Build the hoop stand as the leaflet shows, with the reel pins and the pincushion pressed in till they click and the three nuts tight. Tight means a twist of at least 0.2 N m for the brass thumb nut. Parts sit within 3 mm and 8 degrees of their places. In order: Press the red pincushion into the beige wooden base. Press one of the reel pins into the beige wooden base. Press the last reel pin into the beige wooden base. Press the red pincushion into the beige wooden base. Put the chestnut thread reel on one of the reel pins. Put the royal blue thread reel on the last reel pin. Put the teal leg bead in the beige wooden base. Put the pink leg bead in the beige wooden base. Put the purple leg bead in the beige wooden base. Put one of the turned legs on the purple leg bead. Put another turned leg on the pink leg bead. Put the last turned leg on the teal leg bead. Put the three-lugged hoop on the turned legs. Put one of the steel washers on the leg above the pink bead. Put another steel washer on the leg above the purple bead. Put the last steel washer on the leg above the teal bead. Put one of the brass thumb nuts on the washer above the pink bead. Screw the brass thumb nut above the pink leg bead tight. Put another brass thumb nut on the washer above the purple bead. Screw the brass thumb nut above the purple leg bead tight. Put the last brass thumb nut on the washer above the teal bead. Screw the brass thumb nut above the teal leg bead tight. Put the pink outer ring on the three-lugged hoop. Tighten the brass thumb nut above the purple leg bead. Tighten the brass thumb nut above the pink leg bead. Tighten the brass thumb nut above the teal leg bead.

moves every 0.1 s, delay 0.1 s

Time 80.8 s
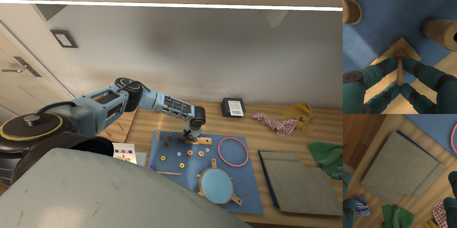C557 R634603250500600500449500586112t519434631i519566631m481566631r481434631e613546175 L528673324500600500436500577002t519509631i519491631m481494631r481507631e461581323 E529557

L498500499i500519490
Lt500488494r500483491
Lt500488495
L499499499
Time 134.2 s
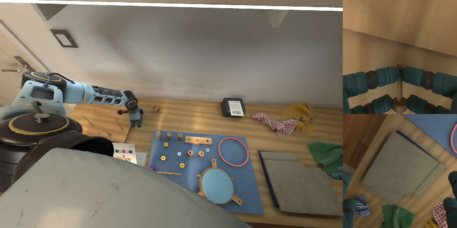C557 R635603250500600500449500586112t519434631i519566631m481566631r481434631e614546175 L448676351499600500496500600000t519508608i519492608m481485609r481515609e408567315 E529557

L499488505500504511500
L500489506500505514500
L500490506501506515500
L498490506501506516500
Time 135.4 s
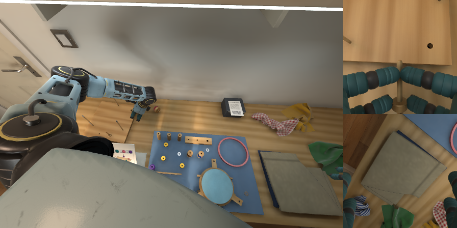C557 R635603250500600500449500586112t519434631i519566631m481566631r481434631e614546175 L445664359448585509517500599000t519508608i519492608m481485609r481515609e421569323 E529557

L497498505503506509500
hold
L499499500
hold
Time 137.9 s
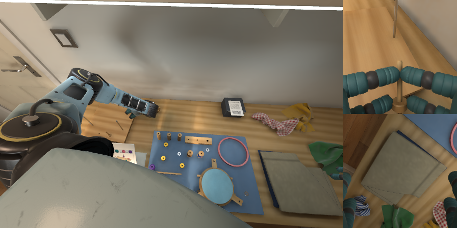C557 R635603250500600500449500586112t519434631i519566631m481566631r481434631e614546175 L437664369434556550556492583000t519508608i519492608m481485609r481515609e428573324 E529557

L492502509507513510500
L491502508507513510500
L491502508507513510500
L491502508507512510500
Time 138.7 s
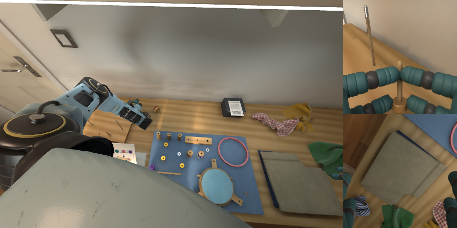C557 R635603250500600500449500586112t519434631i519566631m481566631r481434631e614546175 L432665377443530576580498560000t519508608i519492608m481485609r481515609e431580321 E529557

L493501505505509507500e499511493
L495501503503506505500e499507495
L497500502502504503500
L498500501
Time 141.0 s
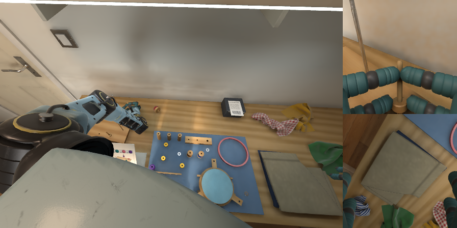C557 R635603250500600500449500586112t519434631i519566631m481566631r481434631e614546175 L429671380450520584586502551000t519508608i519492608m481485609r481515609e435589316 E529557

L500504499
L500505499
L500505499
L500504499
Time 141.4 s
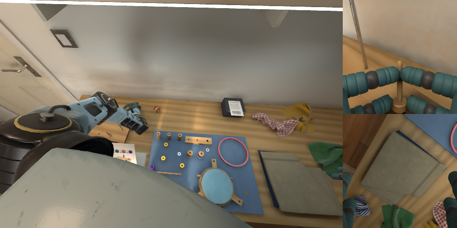C557 R635603250500600500449500586112t519434631i519566631m481566631r481434631e614546175 L429673380450520584586502551000t519508608i519492608m481485609r481515609e436590315 E529557

hold
L500501499
hold
hold
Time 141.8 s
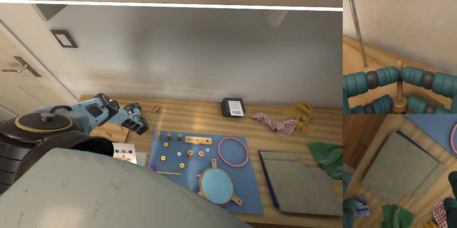C557 R635603250500600500449500586112t519434631i519566631m481566631r481434631e614546176 L429673380449519584586502551000t519508608i519492608m481485609r481515609e437591315 E529557

hold
Lt500504501i500496501m500499500r500501500
Lt500511501i500489501m500494500r500506500
Lt500514501i500484502m500491501r500509501
Lt500512501i500487501m500492501
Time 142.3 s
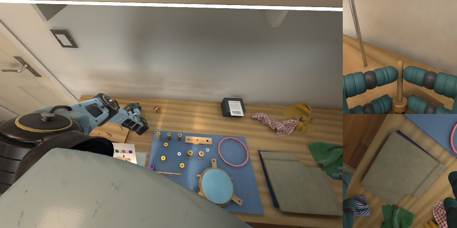C557 R635603250500600500449500586112t519434631i519566631m481566631r481434631e614546176 L429674380450520584586502551008t519513609i519489608m481484609r481517609e437591314 E529557

Lt500507500r500505500
hold
hold
Lm500499500
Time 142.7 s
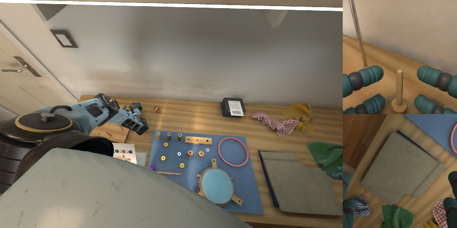C557 R635603250500600500449500586112t519434631i519566631m481566631r481434631e614546175 L429674380450520584586502551033t519525609i519476610m481475610r481524609e437591314 E529557

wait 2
L499497499
L500493498
L500488498
L500482498
L501477497500500499500
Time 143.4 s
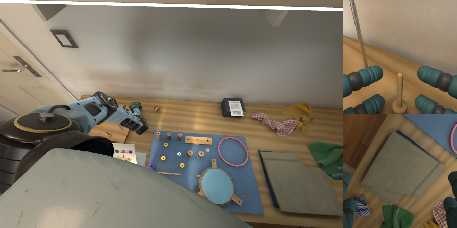C557 R635603250500600500449500586112t519434631i519566631m481566631r481434631e614546175 L430672379450520584586502551033t519525609i519476610m481475610r481524609e435589316 E529557

L501473496500499499500
L501473496499497498500
L501475496497495496500
L501480497495492493500
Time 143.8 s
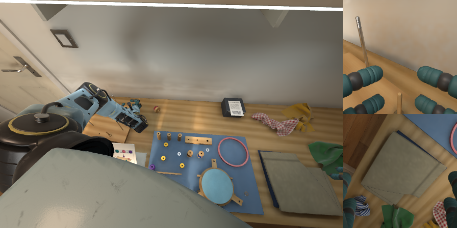C557 R635603250500600500449500586112t519434631i519566631m481566631r481434631e614546175 L430663378449521583585501552033t519525609i519476610m481475610r481524609e428582319 E529557

L501484497494489492500
L501488498493487490500
L502491498492486488500
L503493498491485487500
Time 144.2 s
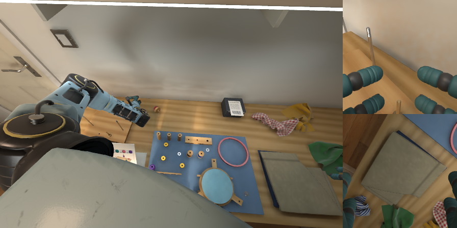C557 R635603250500600500449500586112t519434631i519566631m481566631r481434631e614546175 L431657377442533575578498562033t519525609i519476610m481475610r481525609e423575321 E529557

L503493498491485487500
L503494498491485487500
L503494497490485487500
L503494498490485487500
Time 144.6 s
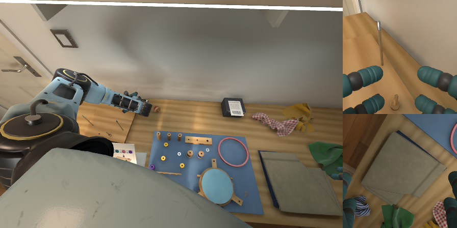C557 R635603250500600500449500586112t519434631i519566631m481566631r481434631e614546175 L432655376436550559565494576033t519525609i519476610m481475610r481525609e420570321 E529557

L503493498490485487500
L503493498491485487500
L502493498491484487500
L502494498491484488500
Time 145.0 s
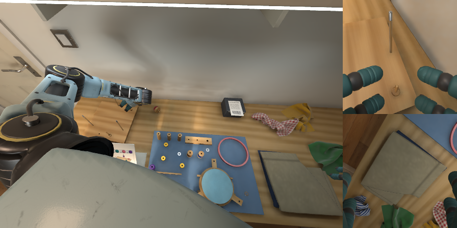C557 R635603250500600500449500586112t519434631i519566631m481566631r481434631e614546175 L433653375436566539549495587033t519525609i519476610m481475610r481525609e418567322 E529557

L502495497492484488500
L502496498494484488500
L501497500497484488500e500494502
L499498501500483489500
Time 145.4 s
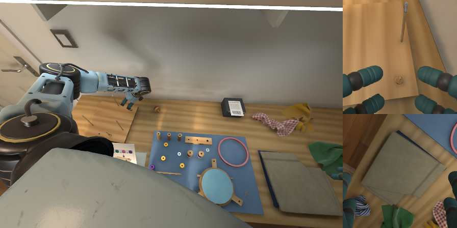C557 R635603250500600500449500586112t519434631i519566631m481566631r481434631e614546175 L434652374442579520530498595033t519525609i519476610m481475610r481525609e417565322 E529557

L499500502502482490500
L499502502503482491500
L499503503504481492500
L499503503505481492500
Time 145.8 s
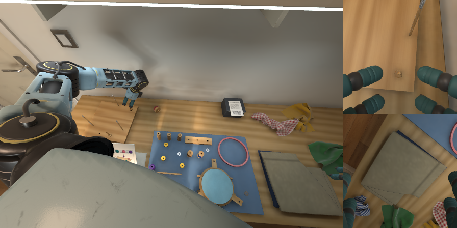C557 R635603250500600500449500586112t519434631i519566631m481566631r481434631e614546175 L434652374449586509507494600033t519525609i519476610m481475610r481525609e417564322 E529557

L498503503506481492500
L498502502506481492500
L498502502505481492500
L498502501505481492500
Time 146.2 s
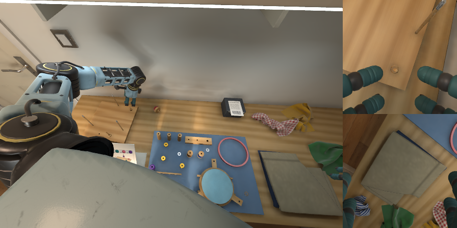C557 R635603250500600500449500586112t519434631i519566631m481566631r481434631e614546175 L434653376456590503483488598033t519525609i519476610m481475610r481525609e417565322 E529557

L498502502505481491500
L497502502505481491500
L497501502504481491500
L498502502504482491500
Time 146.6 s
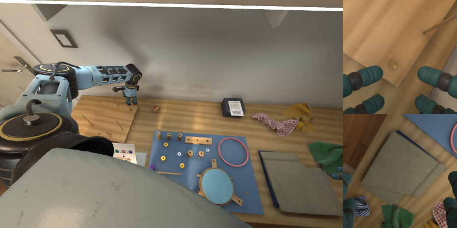C557 R635603250500600500449500586112t519434631i519566631m481566631r481434631e614546175 L433654377466594499458486590033t519525609i519476610m481475610r481525609e415565321 E529557

L499502502504482491500
L499502502504482491500
L499502502504481491500
L498503502504481490500
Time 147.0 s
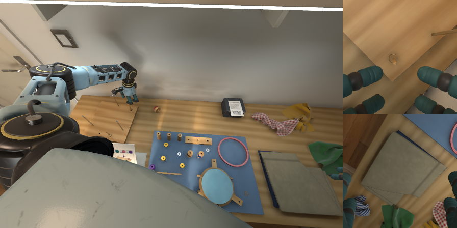C557 R635603250500600500449500586112t519434631i519566631m481566631r481434631e614546175 L433655377477597497437488577033t519525609i519476610m481475610r481525609e414565320 E529557

L498503502504481490500
L497503501504482490500
L497502502504483491500
L498502501503485492500
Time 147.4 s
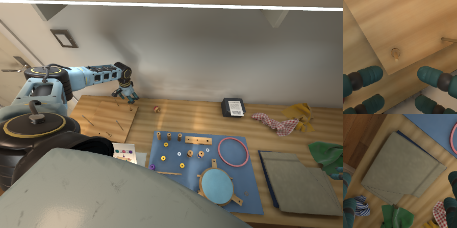C557 R635603250500600500449500586112t519434631i519566631m481566631r481434631e614546175 L433657378490599497420493559033t519525609i519476610m481475610r481525609e411565318 E529557

L499501501503487493500
L499500500502491495500
L499500500501494496500
hold
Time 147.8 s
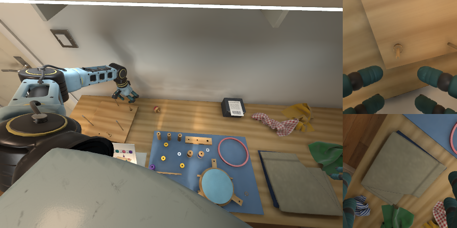C557 R635603250500600500449500586112t519434631i519566631m481566631r481434631e614546175 L433658379498600500411499545033t519525609i519476610m481475610r481525609e409565317 E529557

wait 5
L500499499
hold
hold
Lt500502502i500498502m500498502r500502502
Lt500510512i500489512m500490512r500511512
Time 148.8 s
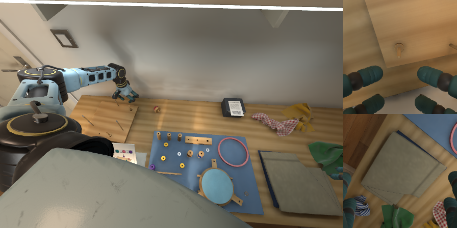C557 R635603250500600500449500586112t519434631i519566631m481566631r481434631e614546175 L433658379501600500410500543033t519525609i519476610m481475610r481525609e409565316 E529557

Lt500524520i500474520m500475520r500526520
Lt500531518i500466518m500466518r500534518
Lt500529509i500471510m500471510r500529510
Li500484504m500484504r500516504
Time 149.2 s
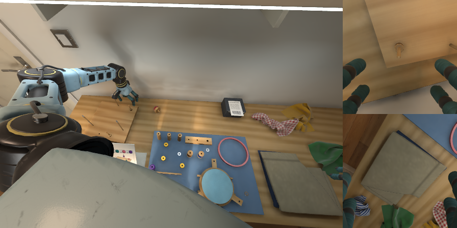C557 R635603250500600500449500586112t519434631i519566631m481566631r481434631e614546175 L433658379501600500410500543090t519554631i519447630m481447630r481553630e409565316 E529557

Li500491500m500491500r500509500
Lt500502500r500504500
hold
Lt500498501i500503501m500503501r500496501
L500500499t500494502i500510503m500509503r500489503
L501502499t500496500i500505500m500504500r500495500
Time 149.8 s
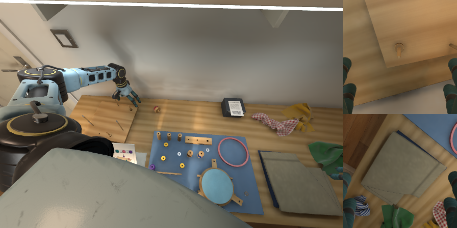C557 R635603250500600500449500586112t519434631i519566631m481566631r481434631e614546175 L433658379501600500410500543112t519565632i519435631m481435631r481565631e409565316 E529557

L501504499m500502499r500497499
L501505499t500492498i500508498m500507498r500492498
L500507500t500490499i500510499m500509499r500490499
L500508500t500490499i500511499m500510499r500489499
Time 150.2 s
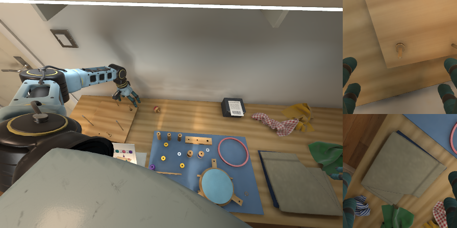C557 R635603250500600500449500586112t519434631i519566631m481566631r481434631e614546175 L433659379501600500410501543101t519559632i519442632m481441632r481557632e410565317 E529557

L501509499t500489500i500511500m500511500r500488500
L501510499t500488500i500512500m500511500r500488500
L501512499t500488500i500512500m500512500r500487500
L501514499t500488500i500512500m500511500r500488500
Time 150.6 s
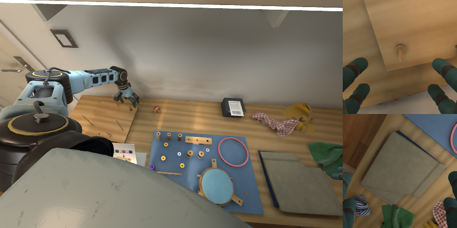C557 R635603250500600500449500586112t519434631i519566631m481566631r481434631e614546175 L433662379501600500410501543072t519544631i519456631m481455631r481543631e411567317 E529557

L501517499t500488500i500512500m500512500r500488500e510507504
L500517499t500488500i500512500m500512500r500488500
L500516499501500500500t500488500i500512500m500512500r500488500
L500512499t500495500i500505500m500512500r500495500
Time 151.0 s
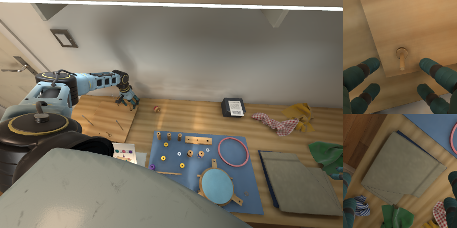C557 R635603250500600500449500586112t519434631i519566631m481566631r481434631e614546175 L434668379501600500410501543043t519529631i519470631m481468631r481529631e415570318 E529557

L500508499t500495500i500506500m500506500r500495500
L499504500t500499500i500502500m500501500r500499500
Lt500495499i500507498m500505498r500493498
Lt500499500i500501500m500501500r500499500
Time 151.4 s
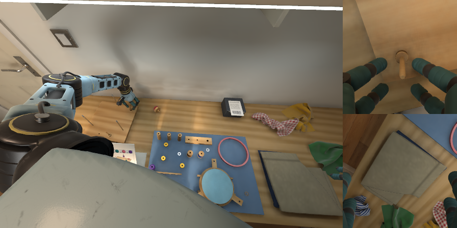C557 R635603250500600500449500586112t519434631i519566631m481566631r481434631e614546175 L434671379501600500410500543028t519521631i519478631m481477631r481522631e417572319 E529557

L500500499t500497499i500505499m500506499r500495499
Lt500501501i500500501m500500501r500501501
Lt500501500
L500500499t500499500i500502500m500502500r500498500
L499502499t500494499i500508498m500508498r500492498
L498504499t500499500i500502500m500502500r500498500
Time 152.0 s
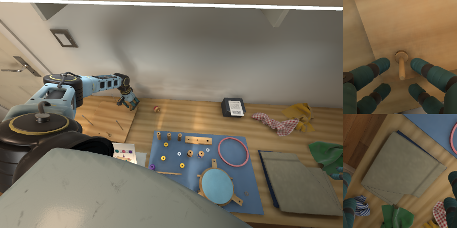C557 R635603250500600500449500586112t519434631i519566631m481566631r481434631e614546175 L434672380501600501410500543023t519520631i519481631m481481631r481519631e417572319 E529557

L498506499t500496499i500506498m500506498r500494498
L498505499t500499500i500501500m500501500r500500501
Lt500496499i500505498m500506498r500495498
Lt500500501i500500501m500500501r500501501
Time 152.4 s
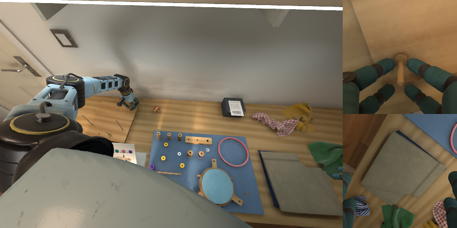C557 R635603250500600500449500586112t519434631i519566631m481566631r481434631e614546175 L433674379501600500410500543012t519515630i519487630m481486630r481513630e418573319 E529557

Lt500497499i500504499m500505499r500495499
Lt500500501i500499501m500499501r500500501
Lt500501500i500497501m500497501r500503501
Lt500497501i500502502m500502502r500498502
Lm500503501r500497501
Lt500496500m500504500r500496500
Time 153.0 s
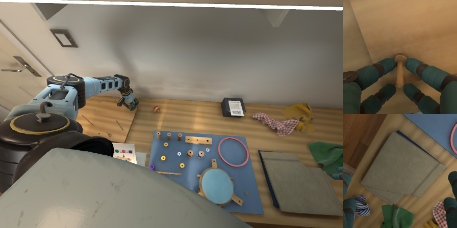C557 R635603250500600500449500586112t519434631i519566631m481566631r481434631e614546175 L433674379501600501410500543008t519513631i519488631m481488631r481512631e418574319 E529557

Lt500501500i500499500m500506500r500494500
hold
Lt500498499i500504498m500501499r500499499
Lt500495499i500508498m500503498r500497498
Li500508498
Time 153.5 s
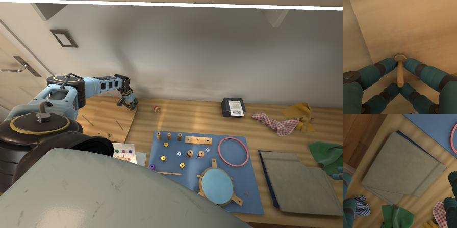C557 R635603250500600500449500586112t519434631i519566631m481566631r481434631e614546175 L433674380501600501410500543008t519512631i519488631m481493632r481507632e418574319 E529557

hold
Lm500503498r500496498
L500500500m500504498
L500499500
L500496500
L499493499
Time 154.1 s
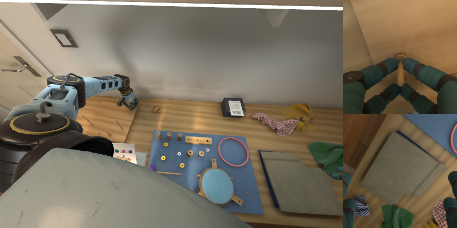C557 R635603250500600500449500586112t519434631i519566631m481566631r481434631e614546175 L433674380501600500410500543002t519510631i519491631m481493630r481506630e418573319 E529557

L498490499
L498488498500499500500
L497488497500497500500
L494488495500495500500
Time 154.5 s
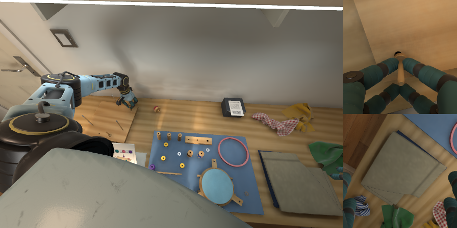C557 R635603250500600500449500586112t519434631i519566631m481566631r481434631e614546175 L433670379500600501409500542002t519510631i519492631m481493630r481506630e416571318 E529557

L491489493500492500500
L487489490500489500500
L484490487500486500500
L482491485499484500500
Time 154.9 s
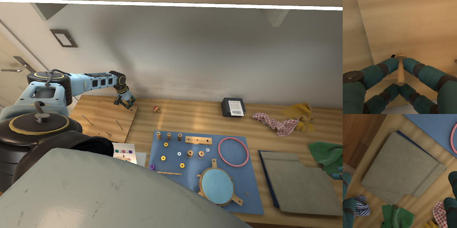C557 R635603250500600500449500586112t519434631i519566631m481566631r481434631e614546175 L430666377500600501405500532002t519510631i519492631m481493630r481506630e411568317 E529557

L480492485499483499500
L481492485500482499500
L481493484500482500500
L481494484500482500500
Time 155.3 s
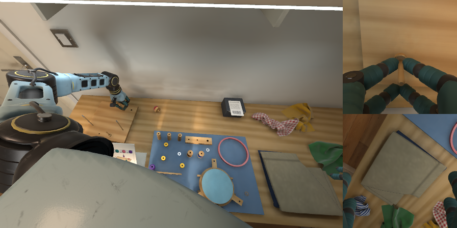C557 R635603250500600500449500586112t519434631i519566631m481566631r481434631e614546175 L423663372500600501401500511002t519510631i519492631m481493630r481506630e404564313 E529557

L480494484499482500500
L480495484499482500500
L479496483500482500500
L479495482500481500500
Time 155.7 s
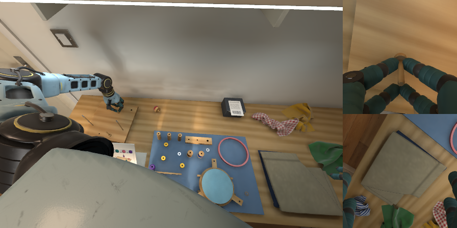C557 R635603250500600500449500586112t519434631i519566631m481566631r481434631e614546175 L415662366500600501401500488002t519510631i519492631m481493630r481506630e399559309 E529557

L479495480500481499500
L478495477500482499500
L477496475500482500500
L476497474499482500500
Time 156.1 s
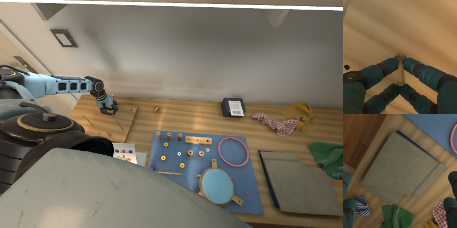C557 R635603250500600500449500586112t519434631i519566631m481566631r481434631e614546175 L408660359500600501406500465002t519510631i519492631m481493630r481506630e395554304 E529557

L477498473499482500500
L477499473500483500500
L477500473500485500500
L477500474500488500500
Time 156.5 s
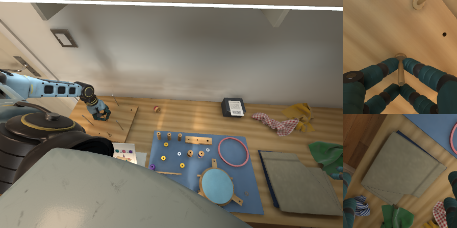C557 R635603250500600500449500586112t519434631i519566631m481566631r481434631e614546176 L399660350499600501416500445002t519510631i519492631m481493630r481506630e391548300 E529557

L477500474500491500500
L479500475500494500500
L481502476
L483505479499499500500
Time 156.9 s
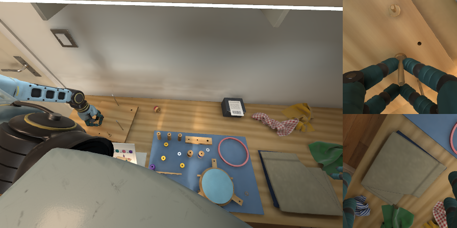C557 R635603250500600500449500586112t519434631i519566631m481566631r481434631e614546176 L391660341499600501423500437002t519510631i519492631m481493630r481506630e389543296 E529557

L487508483
L490510488
L494512493
L497512496
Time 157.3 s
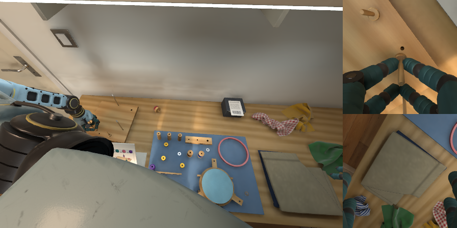C557 R635603250500600500449500586112t519434631i519566631m481566631r481434631e614546176 L387663335499600500423500436002t519510631i519492631m481493630r481506630e389542295 E529557

L499510497
L500506498
hold
hold
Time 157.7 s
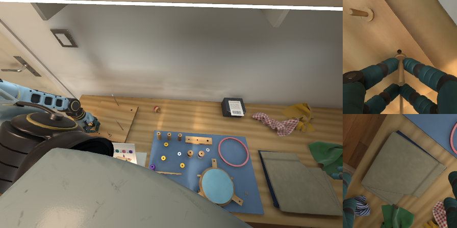C557 R635603250500600500449500586112t519434631i519566631m481566631r481434631e614546176 L386667334499600500423500436002t519510631i519492631m481493630r481506630e389545296 E529557

L500500498
hold
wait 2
L500502500500500499500t500496499
L500504501
